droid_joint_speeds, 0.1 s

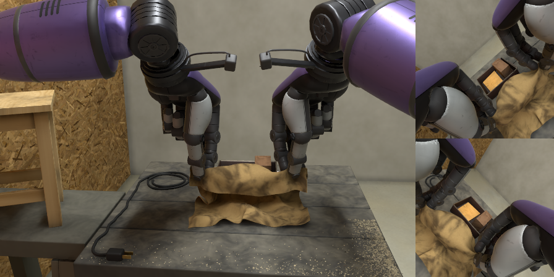R joints 25 32 -28 112 26 -76 20, 735 -288 106, 0 -1 -100, 96 28 0, 0, tips 30 70 215, 41 95 217, 10 87 219, -18 75 98, -39 74 89. L joints 60 10 -80 96 18 -84 73, 717 -91 106, 1 -1 -100, -99 14 -2, 0, tips 26 -65 217, 41 -86 219, 11 -86 218, -18 -75 98, -39 -74 89. Torso joints 357. Camera -192 -238 438, 95 14 -28, 14 -99 -3

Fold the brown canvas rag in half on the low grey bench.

[-0.25, 0.08, 0.02, 0.10, -0.08, 0.15, 0.04, 1.00, 0.000, 0.000, 0.000, 0.000, 0.000, 0.000, 0.000, 0.000, 0.000, 0.000, 0.000, 0.000, 0.000, 0.000, 0.000, -0.12, -0.01, -0.13, 0.04, -0.15, 0.00, 0.14, 1.00, 0.000, 0.000, 0.000, 0.000, 0.000, 0.000, 0.000, 0.000, 0.000, 0.000, 0.000, 0.000, 0.000, 0.000, 0.000, -0.006]
